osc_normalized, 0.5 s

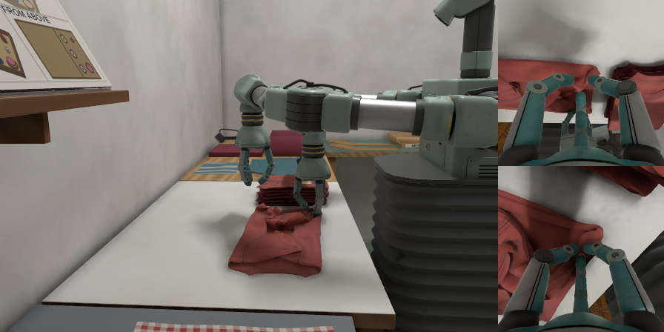R 390 -74 20, 0 -1 -100, -99 14 0, 10, tips 0 -12 147, 11 6 147, -13 7 147. L 552 -74 105, 0 0 -100, 54 -84 0, 27, tips 0 21 147, 19 -11 146, -18 -11 146. Base. Camera 420 1055 368, 12 -97 -20, -99 -12 -2

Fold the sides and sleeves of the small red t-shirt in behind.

[0.000, 0.000, 0.000, 0.000, 0.000, 0.000, 1.00, 0.000, 0.041, 0.002, -0.018, -0.004, -0.001, 0.047, -0.026, -0.003, 0.000, 0.000, 0.000, 0.000, 0.000, 0.000, 0.63, 0.000, 0.000, 0.000, 0.000, 0.000, 0.000, 0.000, 0.000, 0.000, 0.000, 0.000, 0.000]
